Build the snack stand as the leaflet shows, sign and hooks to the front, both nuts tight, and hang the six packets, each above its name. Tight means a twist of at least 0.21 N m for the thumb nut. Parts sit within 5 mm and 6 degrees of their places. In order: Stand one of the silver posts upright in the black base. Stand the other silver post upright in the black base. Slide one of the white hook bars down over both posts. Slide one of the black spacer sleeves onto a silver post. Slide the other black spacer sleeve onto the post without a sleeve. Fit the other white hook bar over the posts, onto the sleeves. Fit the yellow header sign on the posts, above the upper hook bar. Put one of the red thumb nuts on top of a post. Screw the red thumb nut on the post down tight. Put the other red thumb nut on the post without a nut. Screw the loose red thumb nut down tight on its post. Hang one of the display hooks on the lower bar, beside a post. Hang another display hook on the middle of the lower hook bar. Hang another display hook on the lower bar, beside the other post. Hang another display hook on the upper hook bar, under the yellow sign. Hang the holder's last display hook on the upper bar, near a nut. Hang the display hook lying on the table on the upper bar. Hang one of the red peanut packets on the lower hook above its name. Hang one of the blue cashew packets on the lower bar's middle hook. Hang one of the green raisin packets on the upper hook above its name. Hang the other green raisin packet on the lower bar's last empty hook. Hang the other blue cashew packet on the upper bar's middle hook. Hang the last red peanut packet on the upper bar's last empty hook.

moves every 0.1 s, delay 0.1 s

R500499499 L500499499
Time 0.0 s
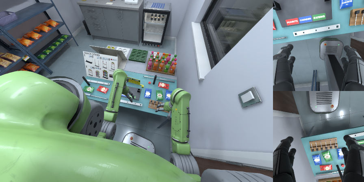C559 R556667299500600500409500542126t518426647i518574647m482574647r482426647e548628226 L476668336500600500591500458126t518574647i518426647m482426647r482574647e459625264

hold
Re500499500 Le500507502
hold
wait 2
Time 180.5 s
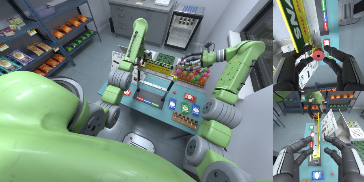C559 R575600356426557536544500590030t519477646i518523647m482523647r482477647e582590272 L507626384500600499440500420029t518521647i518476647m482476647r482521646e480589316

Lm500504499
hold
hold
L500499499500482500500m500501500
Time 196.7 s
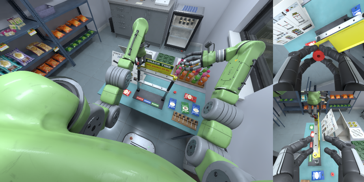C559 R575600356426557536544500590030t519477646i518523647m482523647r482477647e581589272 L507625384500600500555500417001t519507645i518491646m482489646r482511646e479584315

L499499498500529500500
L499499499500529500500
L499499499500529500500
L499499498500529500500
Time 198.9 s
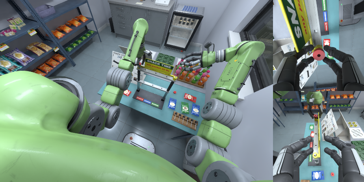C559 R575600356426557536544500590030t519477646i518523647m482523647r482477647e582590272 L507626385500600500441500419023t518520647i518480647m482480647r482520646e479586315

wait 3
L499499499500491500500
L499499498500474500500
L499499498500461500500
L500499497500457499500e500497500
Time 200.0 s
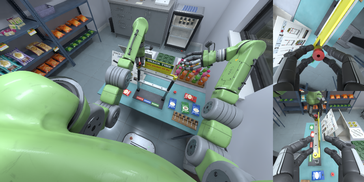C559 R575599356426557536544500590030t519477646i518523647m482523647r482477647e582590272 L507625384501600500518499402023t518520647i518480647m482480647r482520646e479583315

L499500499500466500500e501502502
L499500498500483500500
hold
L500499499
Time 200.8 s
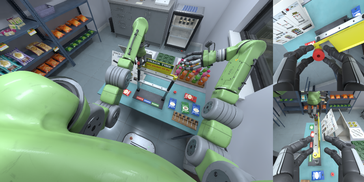C559 R575599356426557536544500590030t519477646i518523647m482523647r482477647e582589272 L507625384501600500560499420023t518519647i518480647m482480647r482520646e479583315

Lt500495500i500505500m500506500r500495500
Lt500495500i500506500m500506500r500494500
Lt500495500i500506500m500506500r500494500
Lt500495500i500506500m500506500r500494500
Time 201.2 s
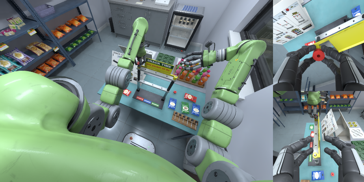C559 R575599356426557536544500590030t519477646i518523647m482523647r482477647e582589272 L507625384501600500560499420010t518513647i518486647m482488647r482514647e479583315

Lt500498499i500504498m500504498r500496498
Lt500495497i500509495m500509495r500491495
Lt500491495i500514493m500514493r500485493
Lt500490495i500515493m500515493r500484493
hold
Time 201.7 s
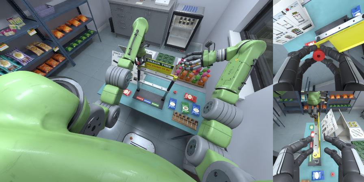C559 R575599356426557536544500590030t519477646i518523647m482523647r482477647e582589272 L507625384501600500560499420004t519510646i518490646m482491646r482511646e479583315

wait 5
L500497498
hold
hold
L500497498501511500500
L500497498501523500500
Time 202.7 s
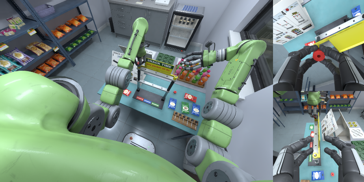C559 R575599356426557536544500590030t519477646i518523647m482523647r482477647e582589272 L507625383501600500560499420002t519509645i518491645m482493646r482509645e479583314

L499497498500529500500
L499497498500529500500
L499498499500529500500
L499498498500529500500
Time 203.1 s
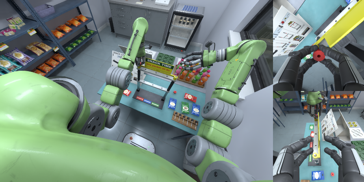C559 R575599356426557536544500590030t519477646i518523647m482523647r482477647e582589272 L507625384500600500527500404001t519508645i518491645m482494645r482509645e479585315

L499498498500529500500
L499498498500529500500e501499502
L499498498500529500500e501496502
L499498498500529500500e501497502
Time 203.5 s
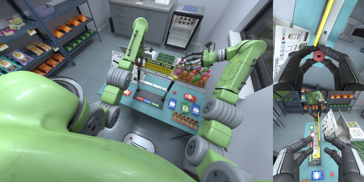C559 R575599356426557536544500590030t519477646i518523647m482523647r482477647e582590272 L506625384500600500484500401001t519508645i518491645m482494645r482509645e479586315

L499497498500529500500e501500503
L499497498500527500500e501499502
L500497498500517500500e501498502
Le500497501
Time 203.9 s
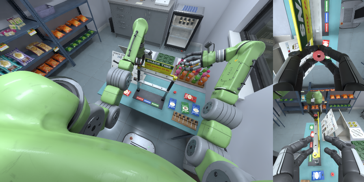C559 R575600356426557536544500590030t519477646i518523647m482523647r482477647e582590272 L506626384500600499445500416001t519508645i518491645m482494645r482509645e479586315

hold
hold
hold
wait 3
L499497498
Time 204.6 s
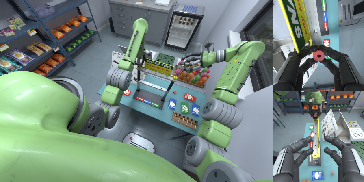C559 R575600356426557536544500590030t519477646i518523647m482523647r482477647e582590272 L506626384500600499441499419001t519508645i518491645m482494645r482509645e479586315

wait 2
Lt499494498i500510496m500509496r500490496
Lt499501499i500502498m500501498r500498498
Lt499508501i500493501m500491501r500507501
L499497498t499511501i500490501m500487501r500510501
Lt499511502i500489502m500487502r500511502
Lt500506501i500491501m500490501
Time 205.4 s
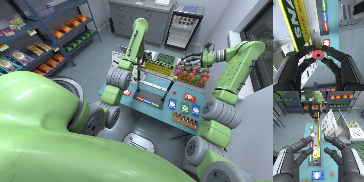C559 R575600356426557536544500590030t519477646i518523647m482523647r482477647e582590272 L506625384500600500441500419017t519517646i518484646m482485646r482516646e479586315

Lt500501500i500497500m500497500r500503500
Lr500500499
Li500502500m500502500r500499500
hold
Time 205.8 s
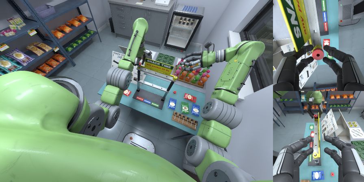C559 R575600356426557536544500590030t519477646i518523647m482523647r482477647e582590272 L506625384500600499441499419025t519520647i518479647m482479647r482520646e479586315

hold
hold
L500499498501491500500
L500499499501474500500
L499500499500461500500
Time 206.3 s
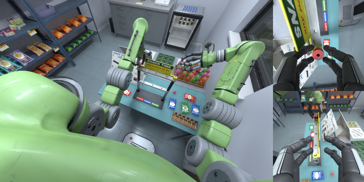C559 R575600356426557536544500590030t519477646i518523647m482523647r482477647e582590272 L506625384500600500445500416023t519520647i518481647m482480647r482520647e479586315

L499500499500457500500e500495502
L499500499500456500500e501501503
L500499499500457500500e501501503
L499498499500457500500e501500503
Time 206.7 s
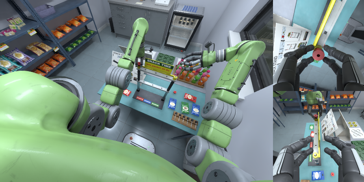C559 R575600356426557536544500590030t519477646i518523647m482523647r482477647e582590272 L507625384500600500502500400023t519520647i518481647m482481647r482520647e479583315

L499499499500457500500e501500502
L499499498501466500500e501501502
L500499498501483500500e501501502
L500499498500495500500e501501502
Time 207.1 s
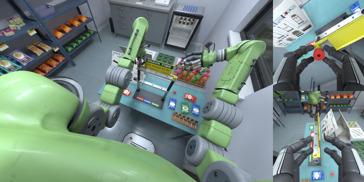C559 R575599356426557536544500590030t519477646i518523647m482523647r482477647e582590272 L507625384500600500557500418023t519520647i518481647m482481647r482520647e479583315

hold
L499499499
hold
hold
hold
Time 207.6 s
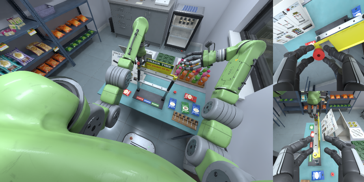C559 R575599356426557536544500590030t519477646i518523647m482523647r482477647e582590272 L507624384500600500560500420023t519520647i518481647m482481647r482520647e479583315

L499501498
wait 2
L500499499
hold
Lt500498500i500503500m500503500r500497500
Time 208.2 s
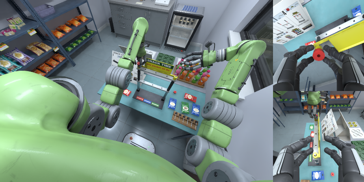C559 R575599356426557536544500590030t519477646i518523647m482523647r482477647e582590272 L507625384500600500560500420023t519520647i518481647m482481647r482520647e479583315

Lt500495500i500505500m500505500r500494500
Li500505500m500505500
Lt500495500i500506500m500505500r500494500
Lt500495500i500506500m500505500r500494500
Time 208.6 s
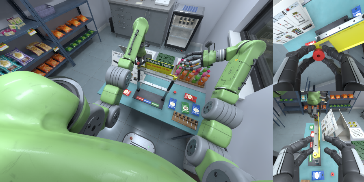C559 R575599356426557536544500590030t519477646i518523647m482523647r482477647e582590272 L507625384500600500560500420014t519515647i518485647m482485647r482515647e479583315

Lt500495500i500506500m500506500r500494500
Lt500499500i500506500m500501500r500498500
L499500499t500497498i500505497m500506497r500494497
Lt500493497i500510495m500511495r500488495
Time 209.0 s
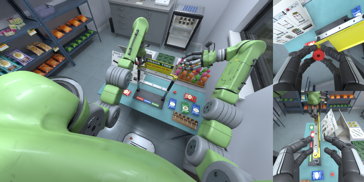C559 R575599356426557536544500590030t519477646i518523647m482523647r482477647e582590272 L507625384500600500560500420007t519513647i518489648m482487648r482512648e479583315

Lt500489495i500514492m500516492r500483492
Lm500515494
Lr500485493
Li500513494m500514494
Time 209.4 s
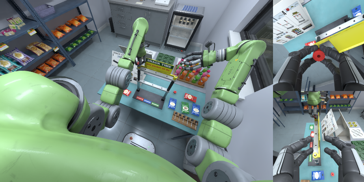C559 R575599356426557536544500590030t519477646i518523647m482523647r482477647e582589272 L507625384500600500560500420000t519508645i518492645m482490646r482510646e479583315

hold
hold
hold
L500497498
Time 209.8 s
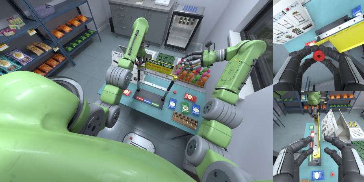C559 R575599356426557536544500590030t519477646i518523647m482523647r482477647e582590272 L507625384500600500560500420000t519508645i518492645m482490646r482510646e479583315

hold
hold
L500497498501512499500
L500497498500524499500
L500498498500529500500
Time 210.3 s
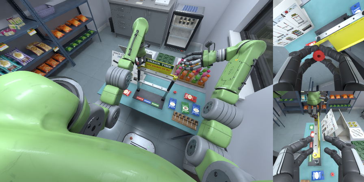C559 R575599356426557536544500590030t519477646i518523647m482523647r482477647e582589272 L507625384501600500551500414000t519508645i518492645m482490646r482510646e479584314

L499498498501529500500
L500498498501529500500
L499497498500529500500
L499497498500529500500e501497503
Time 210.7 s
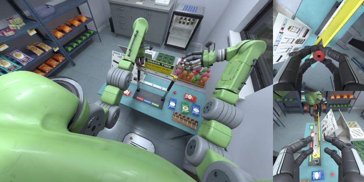C559 R575599356426557536544500590030t519477646i518523647m482523647r482477647e582590272 L507625384500600500510500401000t519507645i518492645m482490646r482510646e479586315

L499497499500529500500e500496502
L499497498500529500500e501497502
L499497498500529500500e501500503
L499498498500529499500e501499503
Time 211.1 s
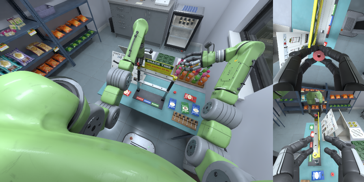C559 R575600356426557536544500590030t519477646i518523647m482523647r482477647e582590272 L506626384500600500468500405000t519507645i518492645m482491646r482510646e479586315

L500498498500527499500e501499503
L500498498500517500500e501499503
hold
L499498498500501500500
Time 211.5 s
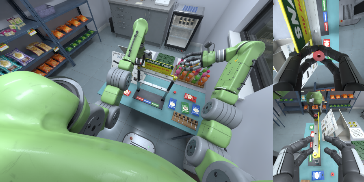C559 R575600356426557536544500590030t519477646i518523647m482523647r482477647e582590272 L507626384500600500441500419000t519507645i518493645m482491646r482510646e479586315

hold
Lt499495498
Lt499499499i500506497m500507497r500492496
Lt499506501i500496500m500497500r500502499
Lt499511502i500489501m500490501r500509500
Lt499511502i500488501m500489501r500510500
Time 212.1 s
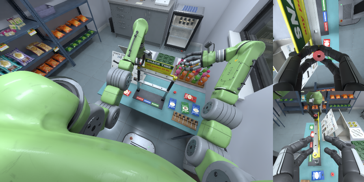C559 R575600356426557536544500590030t519477646i518523647m482523647r482477647e582590272 L506626384500600500441500420001t519509645i518492645m482490646r482510646e479586315

Lt499510501i500490501m500491501r500509500
Lt499507501i500496501m500496500r500505500
L499499499m500499500
Lt500499500r500499500
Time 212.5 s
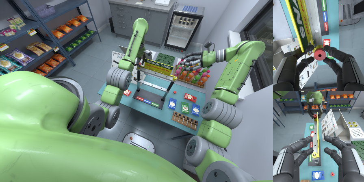C559 R575600356426557536544500590030t519477646i518523647m482523647r482477647e582590272 L506625384500600500441500420025t518521647i518480646m482480647r482521646e479586315

Lt500497500
Lr500498500
hold
L500499499500497500500
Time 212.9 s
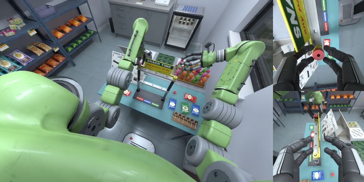C559 R575600356426557536544500590030t519477646i518523647m482523647r482477647e582590272 L506625384500600499441500420024t518520647i518480647m482480647r482520646e479586315

L500499498500482500500
L500499498500466500500
L500499498500458500500e500494500
L499499499501457500500e501498501
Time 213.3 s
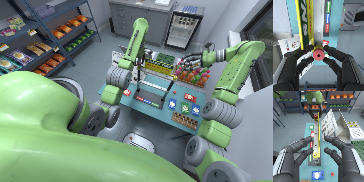C559 R575600356426557536544500590030t519477646i518523647m482523647r482477647e582590272 L507626384500600499463499407023t518519647i518480647m482480647r482520646e479584315

L499499499501457500500e501501501
L499500498500457500500e501500502
L499500498500457500500e501500502
L499499498500459500500e501500502
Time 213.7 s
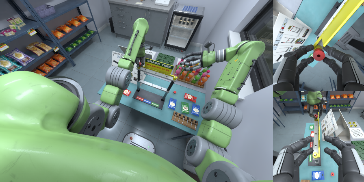C559 R575600356426557536544500590030t519477646i518523647m482523647r482477647e582590272 L507626384500600500525500403023t518519647i518480647m482480647r482520646e479584315

L499499498500474500500
L499498499500490500500
hold
hold
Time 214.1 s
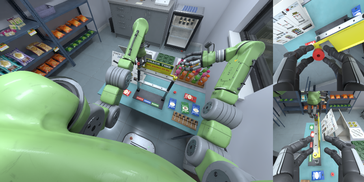C559 R575600356426557536544500590030t519477646i518523647m482523647r482477647e582590272 L507625384500600500560500420023t518519647i518480647m482480647r482520646e479583315

L500500498
hold
L500500498
hold
L499500498
hold
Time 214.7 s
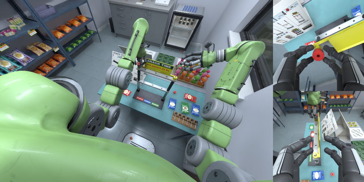C559 R575600356426557536544500590030t519477646i518523647m482523647r482477647e582590272 L507626384500600500560500420023t518519647i518480647m482480647r482520646e479583315

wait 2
Lt500495500i500506500m500505500r500496500
hold
Lt500495500i500506500m500505500r500496500
Lt500495500i500506500m500505500r500495500
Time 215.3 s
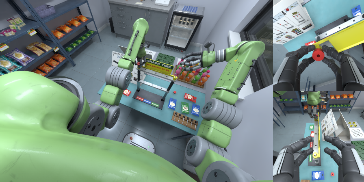C559 R575600356426557536544500590030t519477646i518523647m482523647r482477647e582590272 L507626384500600500560500420014t518515647i518485647m482484647r482517646e479583315

Lt500495500i500506500m500505500
Lt500495500i500506500m500505500r500495500
Lt500500499i500501499m500501500r500498500
Lt500496498i500507497m500506498r500494498
Lt500492496i500513494m500511495r500489495
Li500512495
